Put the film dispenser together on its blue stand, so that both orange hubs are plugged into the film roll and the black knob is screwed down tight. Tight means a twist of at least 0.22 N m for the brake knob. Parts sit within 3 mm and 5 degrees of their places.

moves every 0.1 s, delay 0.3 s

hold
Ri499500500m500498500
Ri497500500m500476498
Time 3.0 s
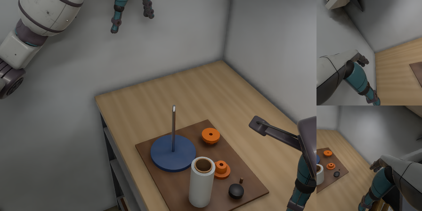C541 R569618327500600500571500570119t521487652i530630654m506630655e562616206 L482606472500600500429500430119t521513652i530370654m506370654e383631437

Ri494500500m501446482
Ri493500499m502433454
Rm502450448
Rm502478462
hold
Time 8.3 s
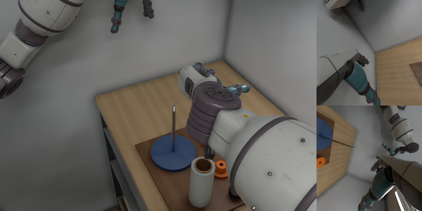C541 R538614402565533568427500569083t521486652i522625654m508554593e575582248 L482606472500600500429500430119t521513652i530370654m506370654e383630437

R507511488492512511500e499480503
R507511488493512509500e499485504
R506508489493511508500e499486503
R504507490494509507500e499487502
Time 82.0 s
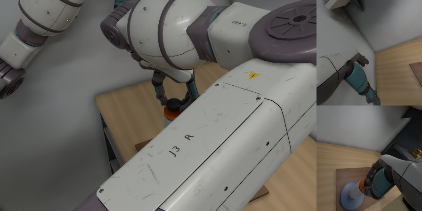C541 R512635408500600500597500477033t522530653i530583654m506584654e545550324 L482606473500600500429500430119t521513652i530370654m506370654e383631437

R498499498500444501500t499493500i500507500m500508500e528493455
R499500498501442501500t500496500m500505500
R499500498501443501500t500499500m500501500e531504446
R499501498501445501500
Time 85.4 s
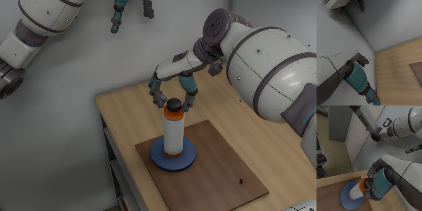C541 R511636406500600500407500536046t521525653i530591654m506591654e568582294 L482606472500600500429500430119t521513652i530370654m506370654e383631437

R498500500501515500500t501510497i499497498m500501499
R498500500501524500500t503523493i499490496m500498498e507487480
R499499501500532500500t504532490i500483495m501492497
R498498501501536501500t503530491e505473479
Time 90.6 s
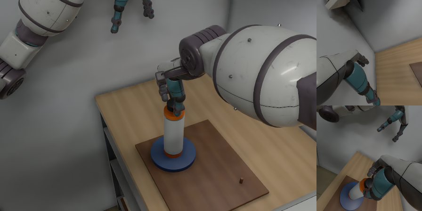C541 R510636407501600500455500589045t522525653i530591654m506591655e570564283 L481606472500600500429500430119t521513652i530370654m506370654e383631437

R500500500499459501500
R499500500499467501500e491517526
R499500500499483501500
R500500500499495500500
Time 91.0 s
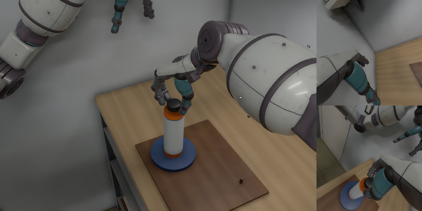C541 R511636406500600501417500556045t522525653i530591654m506591655e569581290 L482606472500600500429500430119t521513652i530370654m506370654e383631437

hold
hold
hold
R500501500500501500500t500501500m500498500
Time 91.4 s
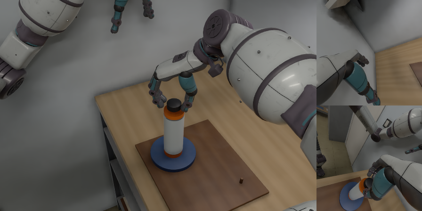C541 R511636407500600500406499535045t522525653i530591654m506591655e568583294 L482606473500600500429500430119t521513652i530370654m506370654e383631437

R500501500500503500500t500505500i500496501m500494500
R500500499500503500500t500508500i500493501m500491500
R500499499500504500500t500511500i500490500m500489500
R499500500500508500500t500498500i500494500m500494500
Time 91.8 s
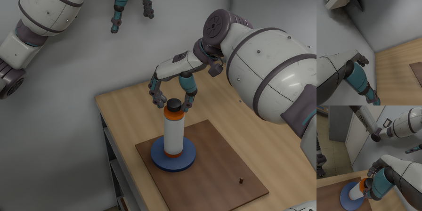C541 R511636406500600500407500536045t522525653i530591654m506591655e568583294 L482606473500600500429500430119t521513652i530370654m506370654e383631437

R499500501500515500500i500494500m500499500
R499500501500524500500t501513497i500493498m500496498e506485482
R500499500500532500500t503528493i499487496m501492497
R500499500501536500500t504539488i499481493m501489495
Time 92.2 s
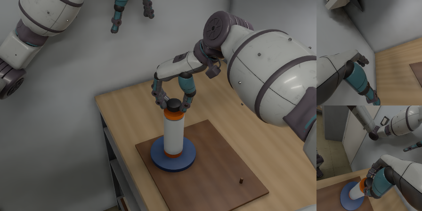C541 R511636406500600500410500543033t521529654i530583655m506582655e568582292 L482606472500600500429500430119t521513652i530370654m506370654e383631437

R499499501501536500500t504535489e503471483
R499499501501534500500i499479493m500488496
R499499501501532500500i499480493m500489496
R499499501501532499500t504531490i499481493e499491499
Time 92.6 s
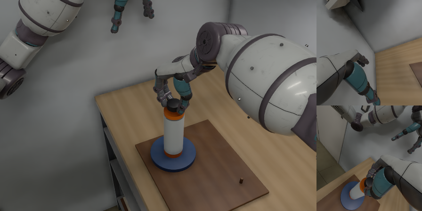C541 R511636407500600499440500580029t521531653i530581655m506581654e571572283 L482606472500600500429500430119t521513652i530370654m506370654e383631437

R499499501500534499500t504530491i500482494m501490496e500508504
R500499502500536500500t504528492i500483495m501491497
R500499502501537499500t504527492i500484495
R499499501500541499500
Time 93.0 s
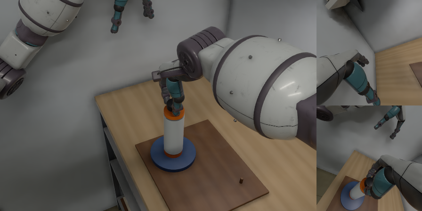C541 R510636407500600500483500599029t520531653i529581654m505580654e571568282 L481606472500600500429500430119t521513652i530370654m506370654e383631437

R499499502500544499500t503526493e486492535
R500499502500549499500t504525493i499484495m501491497
R500499502499554499500e476492552
R501499502499557499500
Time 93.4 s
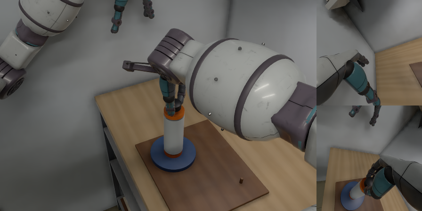C541 R511636407499600500539501592029t520532653i531581655m505581654e568567291 L482606472500600500429500430119t521513652i530370654m506370654e383631437

R500499501498557498500e467489556
R500499501498558498500e460466553
R500499501498558498500e454450549
R500499500498544499500e464463534
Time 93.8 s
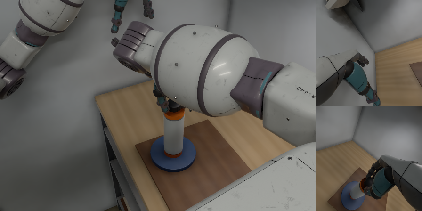C541 R511636408498600501592501538029t521531653i530581654m505580654e558565311 L482606472500600500429500430119t521513652i530370654m506370654e383631437

R499499501499521499500t504527493
R500499500
R500499500
R499499501499500500500
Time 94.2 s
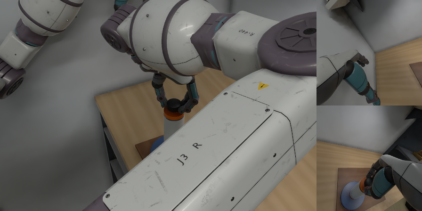C541 R512636408500600501596500474029t521532653i530582655m505581655e546552324 L481606473500600500429500430119t521513652i530370654m506370654e383630436

R499499501
Rt502518496i499488497m501493498
R500499500500499500500t501505499i500496499m500498499
R500499500500498500500t500499500i500500499m500500499
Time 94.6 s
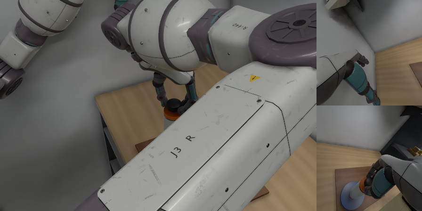C541 R512636408500600500595500469029t521532653i530582655m505581655e545552325 L482606472500600500429500430119t521513652i530370654m506370654e382630436

R500499501500497500500i500501500m500501500
R499499501500496500500t500499500
R499499501500491500500i500501500m500501500
R500500501500482501500t500497500i500502500m500503500
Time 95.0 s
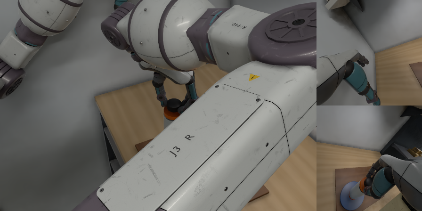C541 R512636408500600500596499471032t521530653i531583654m505582655e545551325 L482606472500600500429500430119t521513652i530370654m506370654e382630436

R500500500500466501500t500494500i500506500m500509499e515492477
R499500500501451501500i499507500m501510499e523489463
R498500499501444500500t500497500i499505500m501507499
R499499498501442500500m501501500e531498448
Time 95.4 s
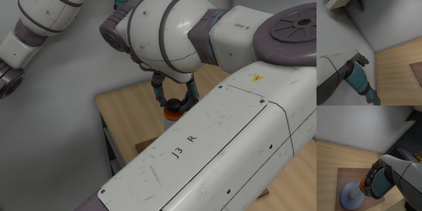C541 R511636408500600499599500485035t521529653i531585655m505584655e547551323 L482606473500600500429500430119t521513652i530370654m506370654e382630436

R499500497501443501500
R499499498501446502500e528507447
R500501498501452502500
R500499499501458501500e513501467
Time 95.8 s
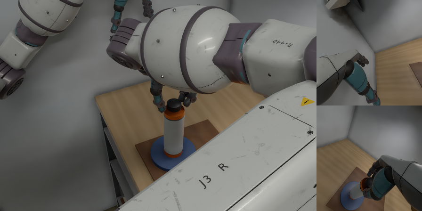C541 R511636408501600499576500565047t521524653i530591655m506593654e559548301 L482606472500600500429500430119t521513652i530370654m506370654e383631437

R500501499501462502500e508497475
R500499499501465502500
R500500499500469502500
R501500499500471502500
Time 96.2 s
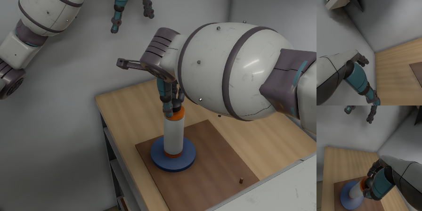C541 R510636407502600499518501598047t521524653i530591655m506592654e565548287 L482606472500600500429500430119t521513652i530370654m506370654e383631437

R501500500500472502500
R501501500500471502500e510539497
R501501500500470501500e511556500
R501501499500470501500e508563505
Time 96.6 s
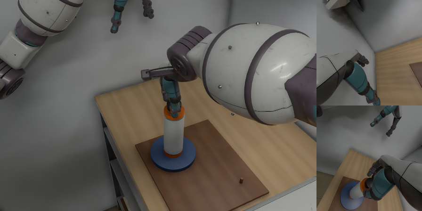C541 R510636407501600500478501598047t521524653i530591655m506592654e567551284 L482606472500600500429500430119t521513652i530370654m506370654e383631436

R501500499499469501500
R501502499499464501500
R500500500499459501500
R499501499499467501500
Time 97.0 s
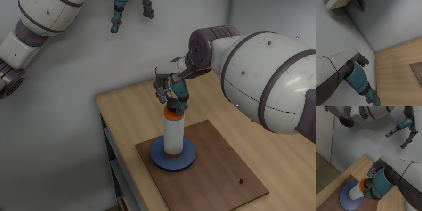C541 R510636407501600501435500576047t521524653i530592655m506592654e571575285 L482606472500600500429500430119t521513652i530370654m506370654e383631437

R499501500498483501500
hold
hold
hold
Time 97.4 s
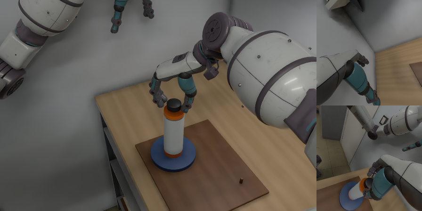C541 R510636406500600502408499539047t521524653i530592655m506592654e568583292 L482606473500600500429500430119t521513652i530370654m506370654e383631437

hold
R500500500500501500500t500503500i500498500m500498500
R500500500500502499500t500506500i500494500m500495500
R500500500500503499500t500509500i500491500m500492500e501494497
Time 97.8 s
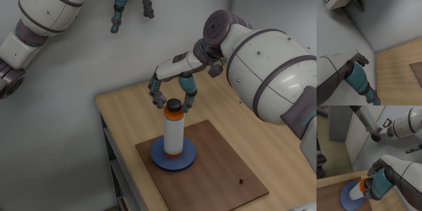C541 R510636406499600500407500536047t521524653i530592655m506592654e568584294 L482606472500600500429500430119t521513652i530370654m506370654e383631437

R500500500500504500500t500503500i500489500m500490500
R499499500500508501500t500499500i500494500m500495500
R499500500500515500500i500495500m500495500
R499500501500524500500t501510498i500496498m500499499e507486480
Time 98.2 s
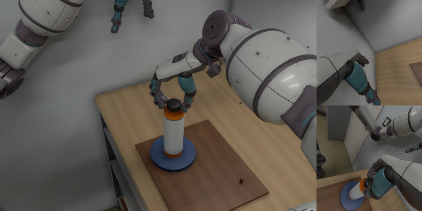C541 R511636406501600500408501539036t521528654i530585655m506585654e568582293 L482606472500600500429500430119t521513652i530370654m506370654e383631437

R499499501501532500500t502523495i500488496m500495498
R500499500501536500500t503534490i500482493m500492496
R500498501501535500500t504535489i499479493m500490496e503469482
R499498501501533500500m500488496
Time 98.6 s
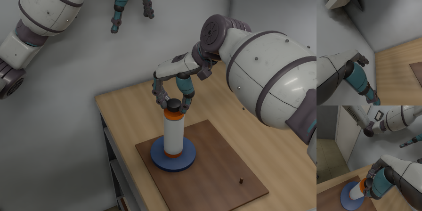C541 R510636407500600499418501557032t521527654i530579655m506581655e569579289 L482606473500600500429500430119t521513652i530370654m506370654e383631437

R499498501501532500500t504532490
R500499501501533500500t504530490i500480493m501489496e499493499
R500499501500534499500t503528492i500482494m501490497e500509504
R500499501500536499500t503527493i500483495m501491497
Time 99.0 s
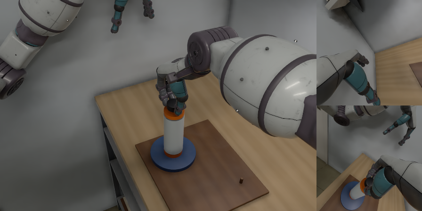C541 R510637407500600499455501590028t521532653i529579654m506581654e571568282 L482606472500600500429500430119t521513652i530370654m506370654e383631437

R500499501500537499500t503525493i499484495
R500499501500540499500t503524494i499485495m500492497
R500499501500544499500t503522494i499485495e487495534
R501499501499549499500t503521494i500486495e482491543
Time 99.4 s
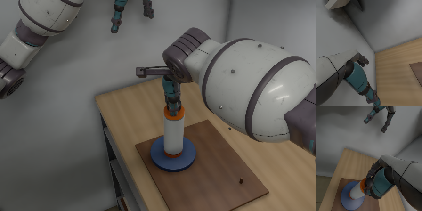C541 R510636407499600500510500600028t521531653i530579654m506581654e570567285 L482606473500600500429500430119t521513652i530370654m506370654e383631437

R501499501499554499500t503521495
R501499501498557499500i500487496m501493497e472497556
R500499500498558499500i499487496e467489556
R500500500498558499500t502522494e459466554
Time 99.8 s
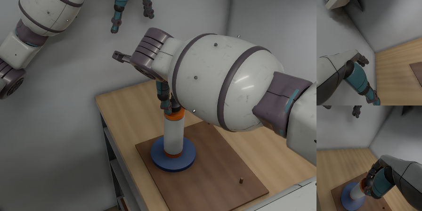C541 R511636408498600501569500572028t521531653i530579654m506581654e564566300 L482606472500600500429500430119t521513652i530370654m506370654e383631437

R500499499497557498500e456455548
R500499499497543498500t503523494i499486496m500492498e464465534 Le499500500
R499499500498521499500
Rt503523494i499484495m500491497
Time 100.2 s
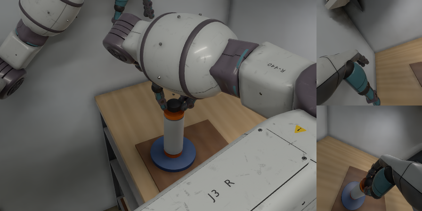C541 R512637408499600502600501498028t521531653i530579654m506581654e550555321 L482606472500600500429500430119t521513652i530370654m506370654e383631437

hold
Ri499485495
Rt502522494
R499499499
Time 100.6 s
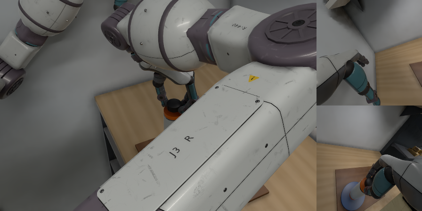C541 R512636408501600501595500469028t521532653i530579655m506581654e545552325 L482606472500600500429500430119t521513652i530370654m506370654e383631437

R498498499
hold
R497498499
hold
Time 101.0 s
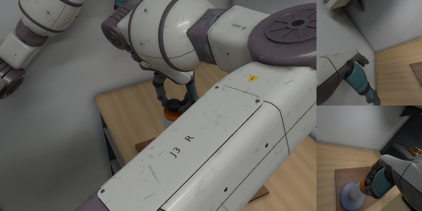C541 R512636408501600500595499470028t521532653i530579655m506581654e545552325 L482606473500600500429500430119t521513652i530370654m506370654e383631437

hold
R499499499500500500500
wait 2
R499499500
R500500500500500500500
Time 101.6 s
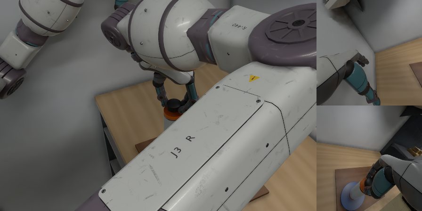C541 R512636408501600501595499470028t521532653i530579655m506581654e545552325 L482606473500600500429500430119t521513652i530370654m506370654e383631437

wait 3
Rt502520495i500486496m501492497
R498499499500499501500t501510498i500493498m500496499
R497498499499498501500t500500499i499500500m499500500
R498498499499497501500t500499500i499500500m500501500
R498499499500496501500i499500500
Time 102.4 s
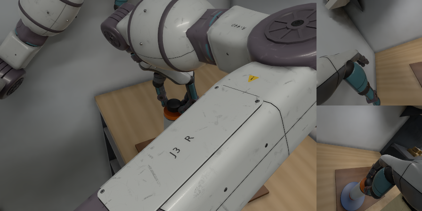C541 R512636408501600501595499470028t521532653i530579655m506581654e545552325 L482606472500600500429500430119t521513652i530370654m506370654e383631437

R498499499500492500500t499499500i500500499m501501499
R498499500500484500500t499499500i500500499
R498500500500468500500t499495500i500504500m500505500e513492480
R499499500500452501500t500493500i500509499m500509500e522487464
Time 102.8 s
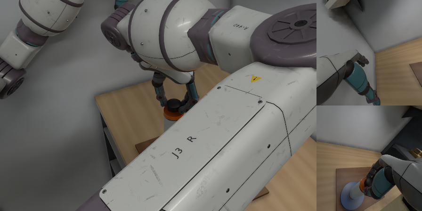C541 R512636408500600500596500473032t522530653i529582655m505583655e546552324 L482606473500600500429500430119t521513652i530370654m506370654e383631437

R499499499501444501500t500496500i500510499
R499499498501442501500i500506500m500504500e532498447
R499499498501443501500i500501500m500499500
R499499499501445501500i500498500m500499500e528508448
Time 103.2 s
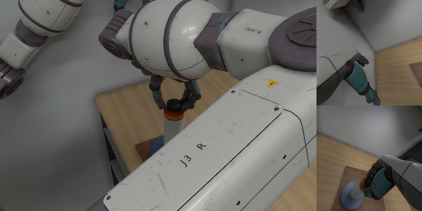C541 R511636408500600499599500516041t521526653i529587655m506588654e550548317 L482606473500600500429500430119t521513652i530370654m506370654e383631437

R500501499501451501500i500498500m500499500
R500499499502457502500e515502463
R500500499501461502500e510497471
R501499499501465502500
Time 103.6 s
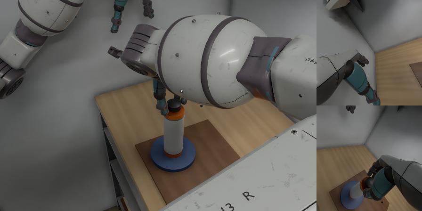C541 R510636407501600498555501583047t521524653i529592654m506591654e562549297 L482606472500600500429500430119t521513652i530370654m506370654e383631437

R501500499500469502500e506506487
R502500500500471502500
R501500500501471501500
R500501500501471501500e510537496
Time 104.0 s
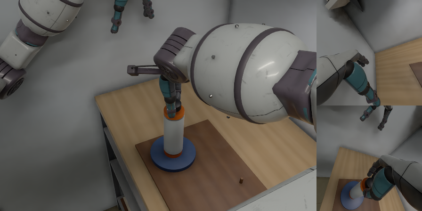C541 R510636407501600499495501600047t521524653i529591654m506591654e566550284 L481606472500600500429500430119t521513652i530370654m506370654e383631437

R501499500500471501500e511553499
R501501499499470501500e508561505
R502502499499468501500
R501501500499464501500
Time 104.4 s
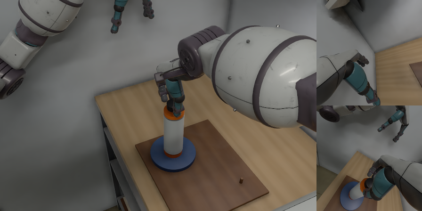C541 R510636407501600501455500589047t521524653i529591654m506591654e570563283 L481606472500600500429500430119t521513652i530370654m506370654e383631437

R500500500499460501500
R499500500499465501500
R500500500499481501500
hold
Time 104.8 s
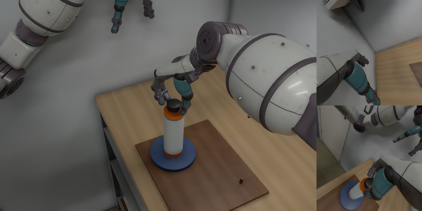C541 R510636406501600501418500557046t521524653i529591654m506591654e569581290 L482606472500600500429500430119t521513652i530370654m506370654e383631437

R500500499
hold
hold
hold
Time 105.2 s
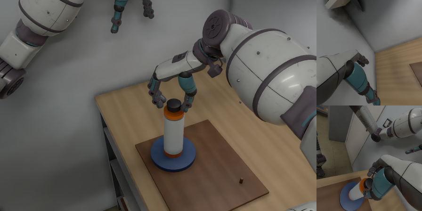C541 R510636406499600500407499536046t521524653i529591654m506591654e568584294 L482606473500600500429500430119t521513652i530370654m506370654e383631437

R502502501
hold
hold
hold
